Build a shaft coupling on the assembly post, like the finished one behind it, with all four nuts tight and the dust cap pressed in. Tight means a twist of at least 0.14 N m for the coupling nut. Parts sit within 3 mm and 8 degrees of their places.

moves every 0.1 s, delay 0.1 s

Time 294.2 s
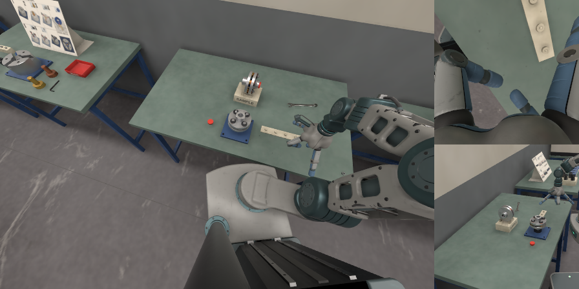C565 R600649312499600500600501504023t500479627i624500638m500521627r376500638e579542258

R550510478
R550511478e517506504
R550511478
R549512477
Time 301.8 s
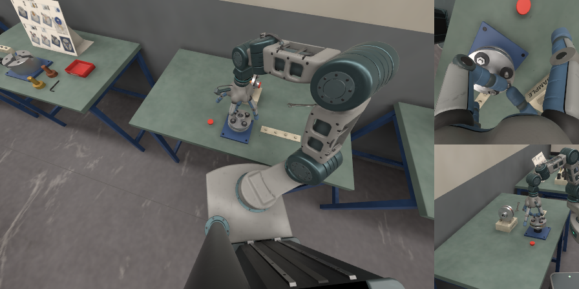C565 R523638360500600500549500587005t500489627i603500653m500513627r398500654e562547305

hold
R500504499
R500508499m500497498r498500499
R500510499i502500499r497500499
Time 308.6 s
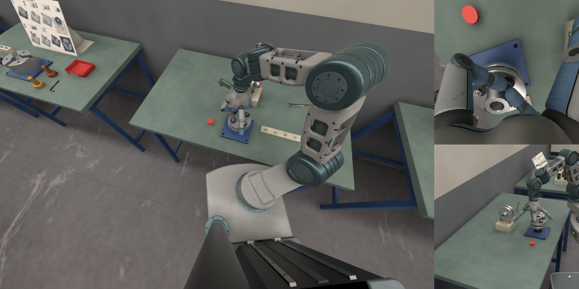C565 R523645360500600500600500504004t500487627i624500638m500511623r376500638e560548307

R501493500500468500500t500499501m500506509
R501495500500445500500m500506507
R500498500500440500500t500501500m500501501
R500504500500440500500t500501500m500498497
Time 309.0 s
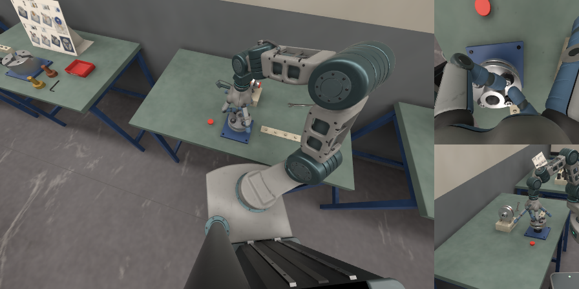C565 R523643360500600500588500547011t500486628i624500638m500516632r376500638e561547306

R500509500500448500500m500497496e498503502
R500509500500489499500e497505501
R500506500500534499500m500498498
R500506500500557500500t500499501m500498498
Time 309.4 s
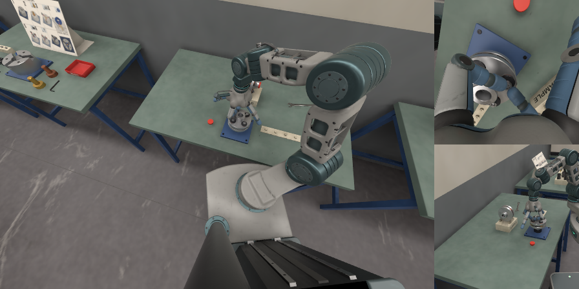C565 R523645360500600500562500578008t500488626i624500638m500515629r376500638e560548307

R500505500500561500500
R501503500500561500500t500498503m500497499
R501500500499553500500
R501496500499513500500
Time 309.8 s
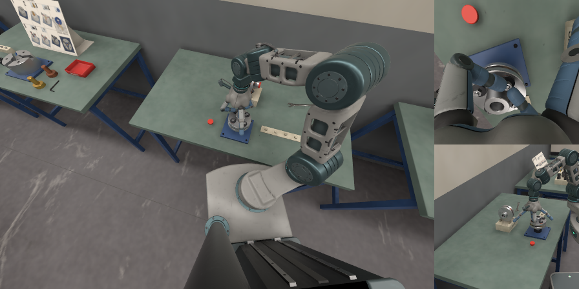C565 R523645360500600500600500504008t500487626i624500638m500514628r376500638e560548307

R500493500500468500500t500499503
R500494500500445500500t500500501
R500497500500440500500t500501499m500501500e500501498
R500504500500440500500
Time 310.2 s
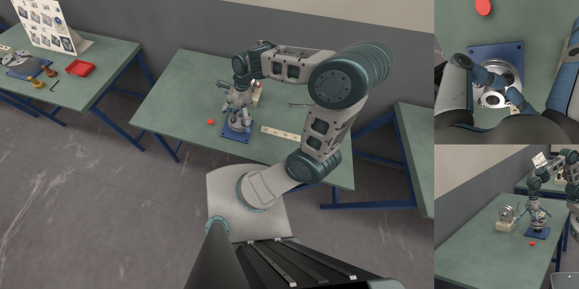C565 R524643360500600500583500556007t500486629i624500638m500512627r376500638e561547306

R500509500500448500500
R499509501500489500500
R500507500500534500500
R500506499500556500500m500502505
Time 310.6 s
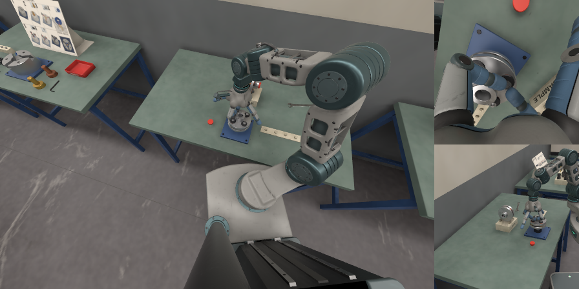C565 R523645360500600500562500578005t500487627i624500638m500511623r376500638e560548307

R500505500500561500500m500503506
R500503500499562500500m500504507
R501502499499557500500m500505508e501503498
R501502500500536500500m500505509
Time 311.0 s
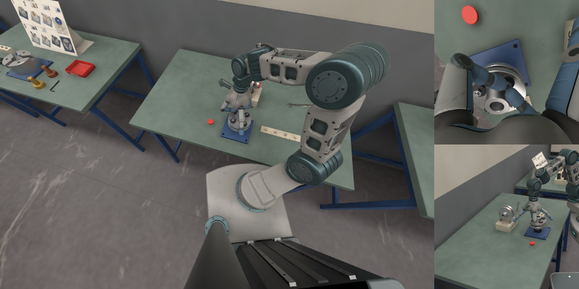C565 R523645360500600500600500494005t500487627i624500638m500511623r376500638e560548307

R501502500500515500500m500506509
Rm500507510
hold
R501502499500496500500m500508510
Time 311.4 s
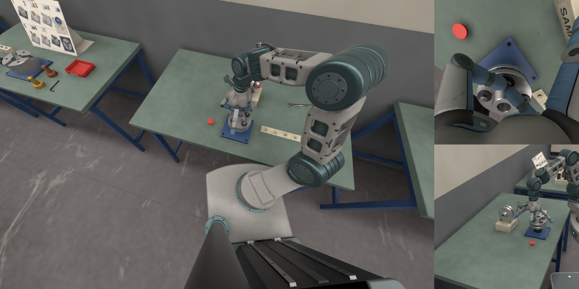C565 R523645360500600500598500482005t500487628i624500638m500510624r376500638e560548307

R501498499500476500500m500509511
R501494499500454500500
R501495500500443500500m500509509
R500499501500441500500m500502502
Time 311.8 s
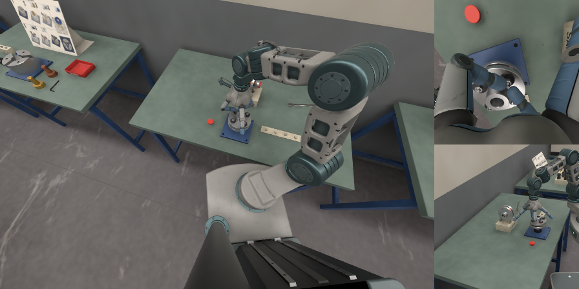C565 R523643360499600500593500537012t500487628i624500638m500518634r376500638e561547306

R500505500500440499500m500496495
R500510500500448499500m500494493
R500509500500489500500e498503502
R500506500500533500500m500497496e498506500
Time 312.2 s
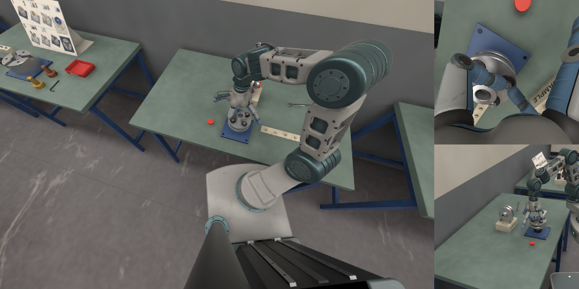C565 R524645360500600500556500583009t500487627i624500638m500515629r376500638e560547307

R500504499500556500500
R500503500500561500500
R500501501500562500500m500497498
R500498501500554500500m500497498
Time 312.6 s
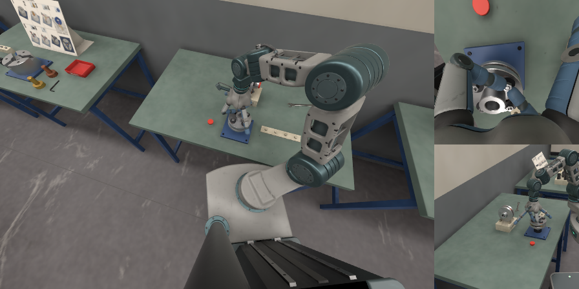C565 R523646360500600500599500514009t500486628i624500638m500514628r376500638e560548307

R500493500500512500500m500497498
R500490500500467500500t500501500m500497498
R500493500500444500500
R500499500500440500500m500500501
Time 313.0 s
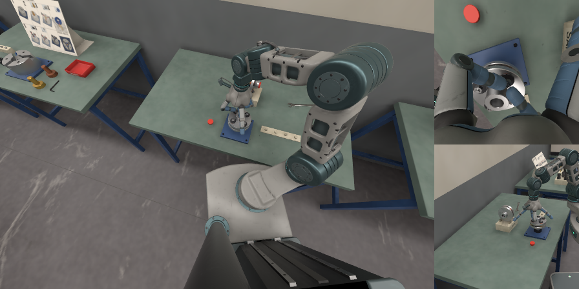C565 R523643360500600500597500526006t500487628i624500638m500512626r376500638e560548306

R500505500500440500500m500501501
R500509500500449500500e497505503
R500509500500489500500
R500507499500533500500m500502503
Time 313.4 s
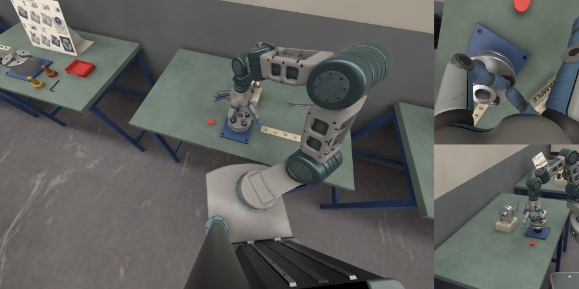C565 R523645360500600500552500585005t500487628i624500638m500511624r376500638e560547307

R500506500499556500500m500503505
R500505500499561500500m500504507
R500503499500562500500t500500499m500505508
R500501499500553500500m500506509
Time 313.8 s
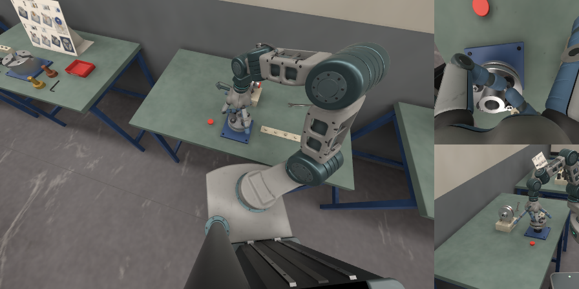C565 R523645360500600500597500525004t500487628i624500638m500510622r376500638e560548307

R500497500499512500500m500506509
R501493500499468500500m500507509
R501494500500446500500t500500501m500506508
R500498499500440500500m500502502e500501498
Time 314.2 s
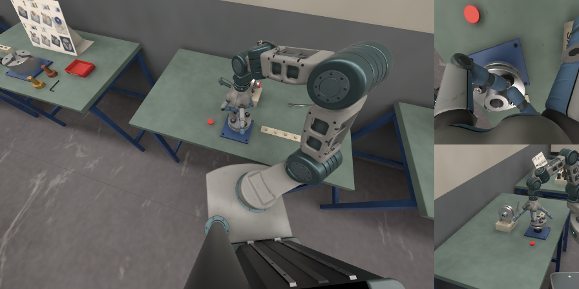C565 R523643360500600500593500536010t500487627i624500638m500516632r376500638e561547307

R500505500500440500500m500498497
R500510500500448500500m500497495
R500509501500489500500m500497496
R500506500500533500500
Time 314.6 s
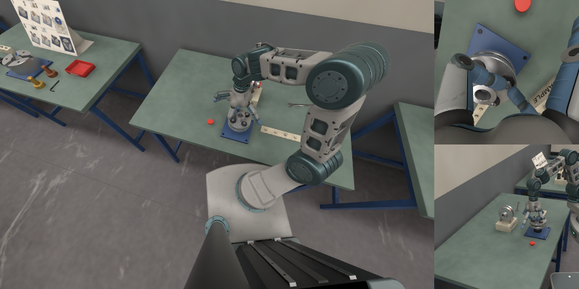C565 R523645360500600500552500585008t500487627i624500638m500515629r376500638e560548307

R500504500500556500500m500498499
R500503500500561500500
R500501500500562499500m500498499e500502497
R500498500500554500500
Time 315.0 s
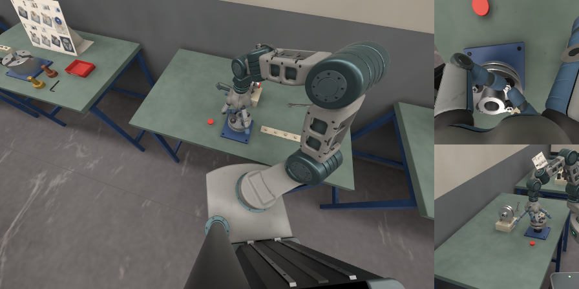C565 R523646360500600500597500525009t500487627i624500638m500514628r376500638e560548307

R500494500500512500500m500497499
R500491500500468500500
R500493500500445500500
R500498500500440500500m500500501
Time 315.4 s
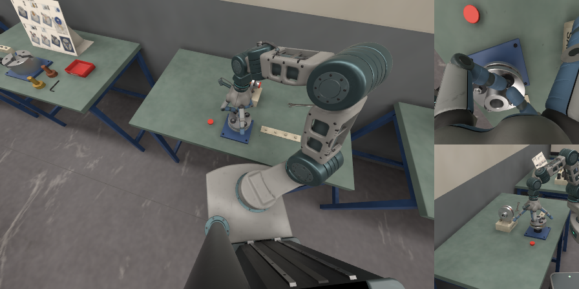C565 R523643360500600500593500536005t500487628i624500638m500512627r376500638e561547306

R500505500500440500500m500501501
R500509500500448500500
R500509500500489500500m500501500e498505501
R500507500500533500500
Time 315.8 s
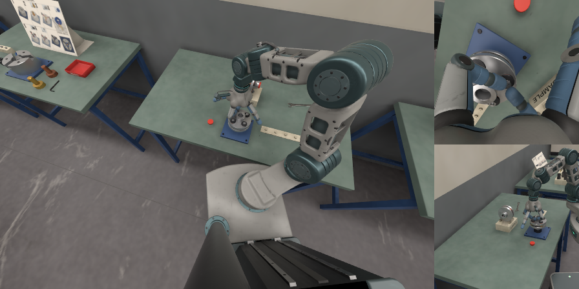C565 R523645360500600500552500585004t500487628i624500638m500511624r376500638e560547307

R500506499499556499500m500503505
R500505500499561500500m500504506
R500503500500562500500m500505508
R501501499500554500500t500499501m500506508
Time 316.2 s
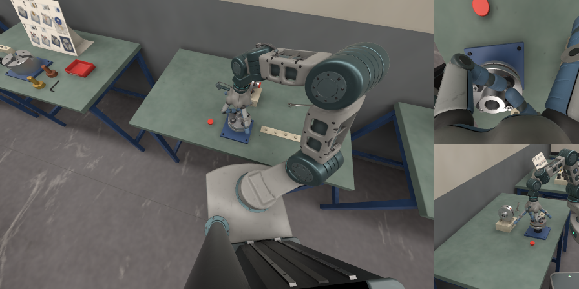C565 R523645360500600500597500525004t500487627i624500638m500510623r376500638e560548307

R500497500500512500500m500506509
R501493500500468500500m500506509
R501494500500445500500m500506507
R500498500500440500500m500502502e500501499
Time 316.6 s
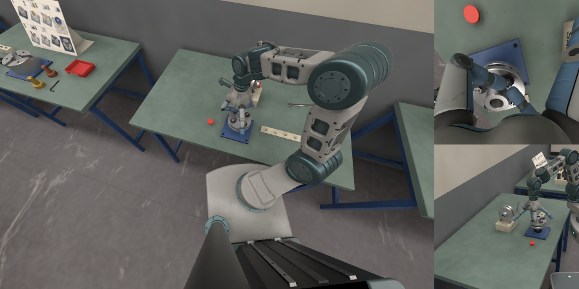C565 R524643360500600500597500526009t500487628i624500638m500515631r376500638e561547306

R500505500500440500500m500498497
R500509499500448500500m500497496
R500509500500489500500m500497496
R499506500500534499500
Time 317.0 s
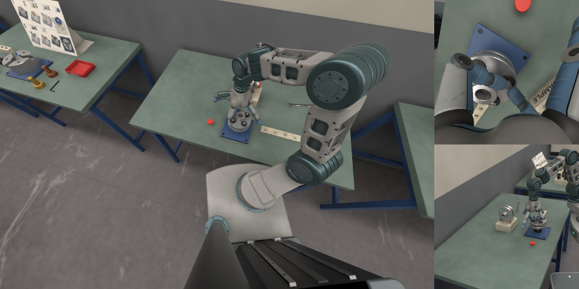C565 R524646360500600500556500583009t500486628i624500638m500514628r376500638e560548307

R500504499500556499500t500501500
R500503500500561500500m500498499
R500501500500561500500e500504498
R500498500500553500500
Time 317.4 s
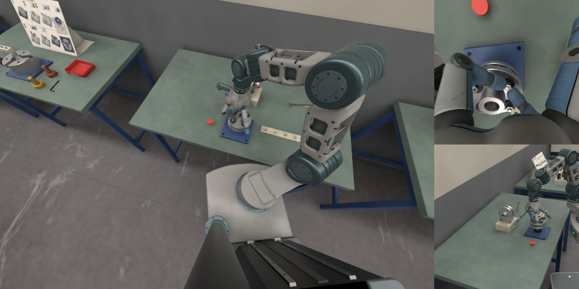C565 R524646360500600500597500524009t500486628i624500638m500514627r376500638e560548307

R500494500500512500500
R500491500500468500500m500497500
R500493500500445500500
R500498500500440500500m500500501
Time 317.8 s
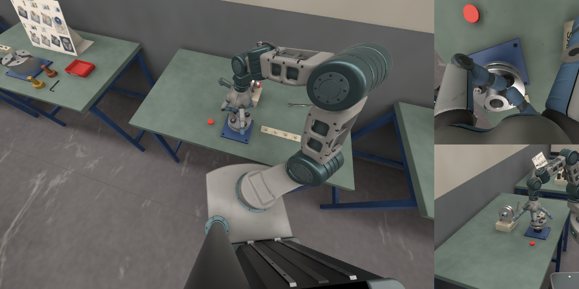C565 R523643360500600500593500536005t500487628i624500638m500512627r376500638e561547306

R500505500500440500500m500501500
R500509500500448500500
R500508500500489500500
R499507500499533500500m500502503e498505501
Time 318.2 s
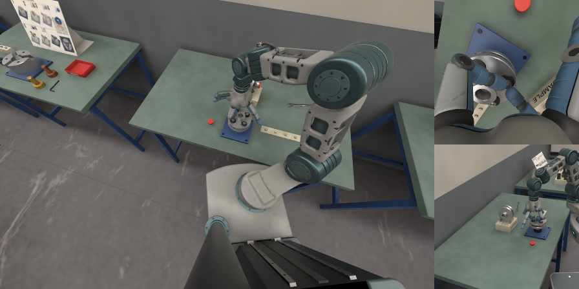C565 R524645360500600501552500585004t500487627i624500638m500511624r376500638e560547307

R499506500499556500500t500499500m500503504
R500505499500561500500m500504506
R500503500500562500500t500499501m500505507
R500502500499558500500m500505508
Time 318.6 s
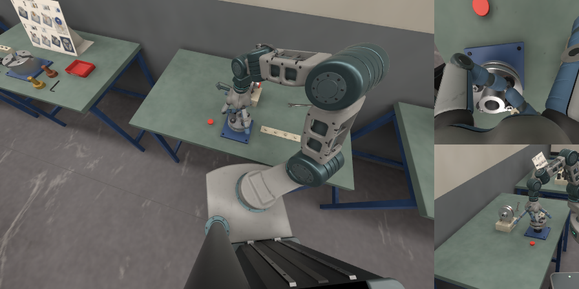C565 R523646360500600501597500525004t500487627i624500638m500510622r376500638e560548307

R500502500499537500500m500506509
Rt500500501m500506509
R501502500500503500500m500507510
Rm500508510
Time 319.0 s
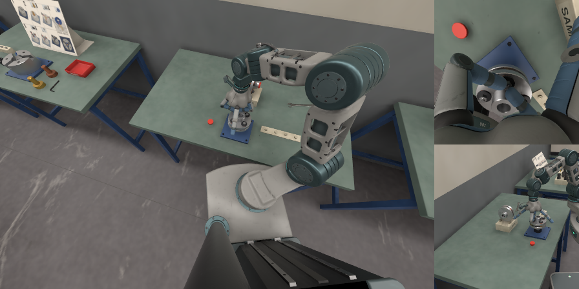C565 R523645360500600500598500482005t500487628i624500638m500511624r376500638e560548307

R501502499500497500500m500508511
R501498499500476500500m500509511
R501494500500454500500t500500499
R501496500500443500500m500509509
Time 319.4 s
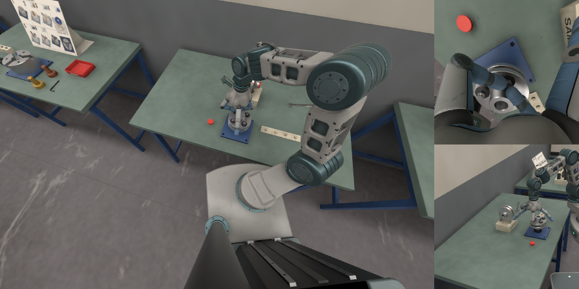C565 R523644360500600500599500515010t500487628i624500638m500516632r376500638e561547307

R500499500500440500500m500501500e500501499
R500505500500440500500m500495494
R500509500500448500500m500494493
R500509501500489500500
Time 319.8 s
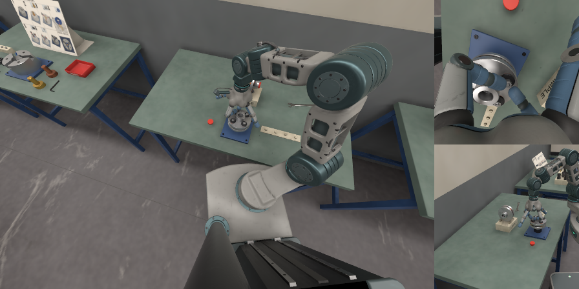C565 R524645360500600500554500584009t500487627i624500638m500515630r376500638e560548307

R499506500500533500500m500498497
R500503499500556499500m500498498
R500502500500561499500
R500500500500562500500e500505497
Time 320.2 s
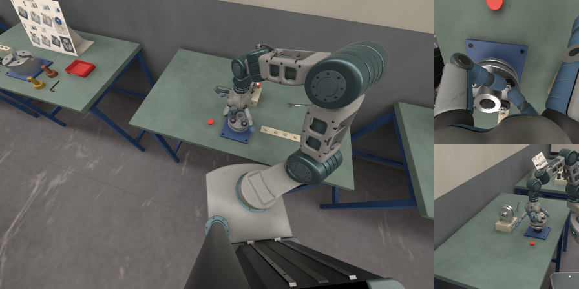C565 R523646360500600500589500546009t500486627i624500638m500514628r376500638e560548308

R500498500500553500500t500502499i498500502m500497497r502500502
R500494499500512500500t500503498i495500504m500494496r505500505
R500491500500468500500t500504496i493500506m500493494r507500506
R500493500500445500500t500501499i493500505m500497498r507500506
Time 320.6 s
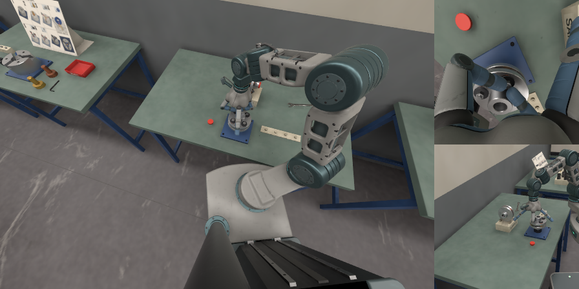C565 R524645360500600500600500505006t500488626i621500640m500512626r379500641e560549306

R500497500500440500500t500498502i504500497m500502502r496500496
R499505501500440500500i505500496
R500509500500448500500
R500509499500489500500i502500498
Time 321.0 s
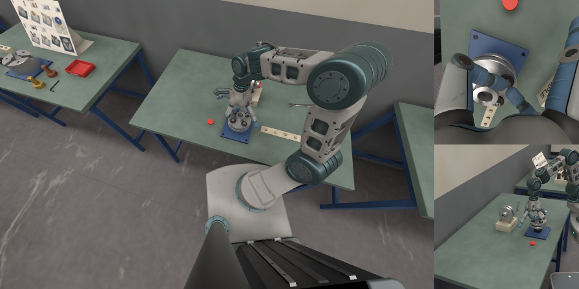C565 R523645360500600500561500579006t500487627i622500639m500512626r378500639e560547307

R500507500500533500500m500502503
R500506500499556500500m500503505e499505500
R500504499499561500500m500504507
R500502499500561500500m500505508
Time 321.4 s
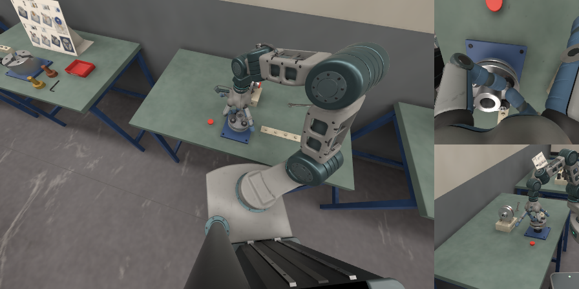C565 R523646361500600500589500545005t500487627i624500638m500510622r376500638e560548307

R500501500500553500500t500501501m500505509
R500496499500513500500m500506510
R501493499500468500500
R501495500500445500500m500506508
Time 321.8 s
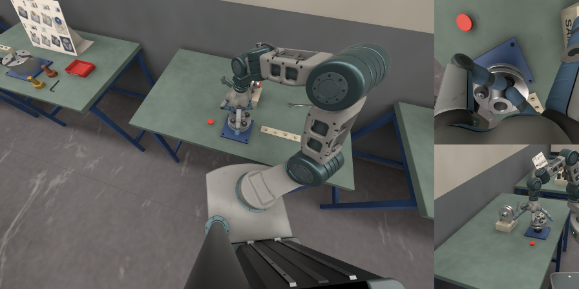C565 R523644360500600500599500516007t500487628i624500638m500514629r376500638e561548306

R500499500500441500500m500503503
R500504500500440500500m500498497
R500509500500448500500t500499500m500497495
R500509500500489499500e496506502
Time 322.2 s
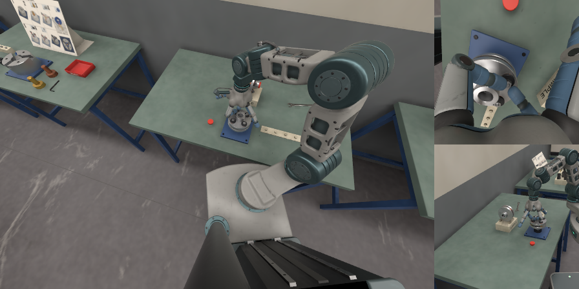C565 R524645360499600500555500584008t500487628i624500638m500515630r376500638e560547307

R500506500500533499500m500498497
R500505500500556500500
R499504500500561500500t500500501m500498499
R500501500500562500500m500498499
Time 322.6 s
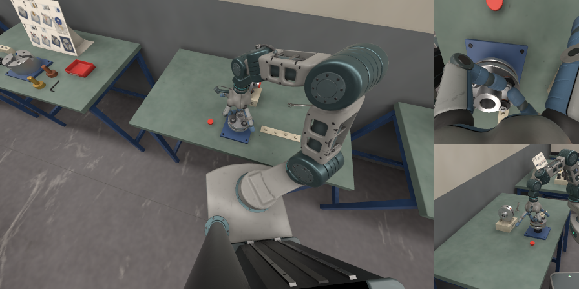C565 R523646360500600500589500546009t500487627i624500638m500514627r376500638e560548307

R500499500500553500500
R500495500500512500500m500497499
R500491500500468500500
R500493500500445500500m500498500
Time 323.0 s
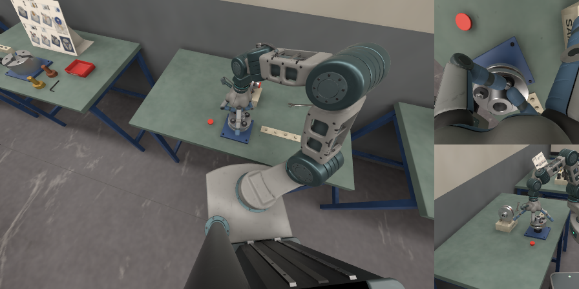C565 R523644360500600500599500516006t500487628i624500638m500512627r376500638e560548306

R500498500500441500500m500500501
R500505500500440500500m500501501
R500509500500448500500e497504503
R500509500500489500500e497505503
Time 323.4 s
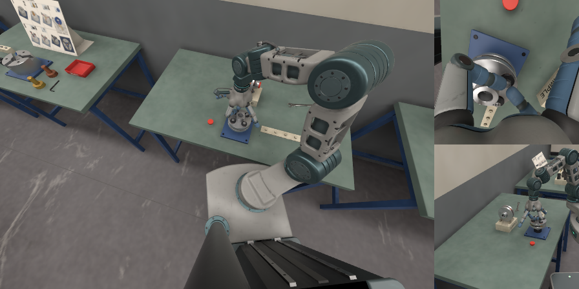C565 R524645360500600500554500584005t500487628i624500638m500511625r376500638e560548307

R500507499500533500500m500502503e498503502
R500506500499556499500m500503504e498503501
R500505500499561500500m500504506
R500503499500562500500m500505507
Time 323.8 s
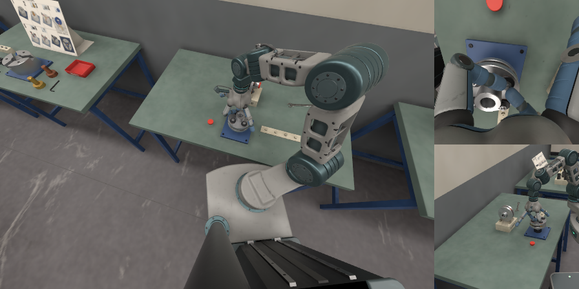C565 R523646360500600500589500546004t500487627i624500638m500510623r376500638e560548307

R501501499500553500500m500505508
R501497499500512500500m500506509
R501493499500468500500m500506509
R500494500500446500500
